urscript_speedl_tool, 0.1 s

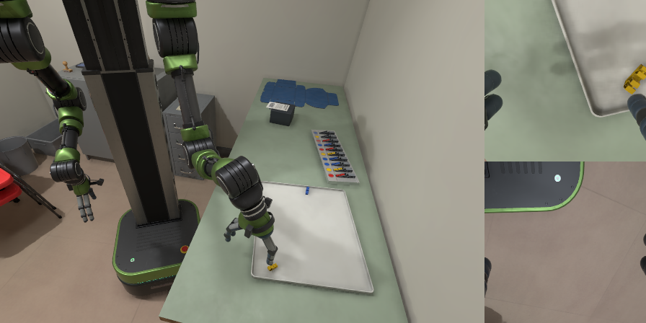R -617 824 711, 7 99 -13, 33 -15 -93, 126, tips 0 -75 146, 12 74 147, -12 74 147. L 41 598 387, -8 100 5, 84 10 -54, 110, tips 0 64 146, 12 -62 147, -12 -63 147. Base. Camera 1476, 2 62 79, 100 -3 0

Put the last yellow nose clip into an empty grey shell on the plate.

speedl(in_tool([0.000, 0.000, 0.000, 0.00, 0.00, 0.00]), a=5) # right
rq_move(0) # right
set_thumb([0.000, 0.000, 0.000]) # right
set_index([0.000, 0.000, 0.000]) # right
set_middle([0.000, 0.000, 0.000]) # right
speedl(in_tool([-0.003, 0.047, -0.009, 0.00, 0.00, 0.00]), a=5) # left
rq_move(72) # left
set_thumb([0.000, -0.046, 0.008]) # left
set_index([0.000, 0.049, 0.008]) # left
set_middle([0.000, 0.034, 0.008]) # left
set_base([0.000, 0.000, 0.00])
